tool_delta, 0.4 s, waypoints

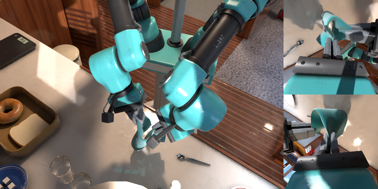R -4 582 414, 43 86 -28, -87 47 11, 6. L 58 582 379, -44 85 29, -45 -48 75, 5. Camera 714, 1 76 66, 100 -1 0

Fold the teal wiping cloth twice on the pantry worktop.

R500497501501502506501 L501502501498499496498
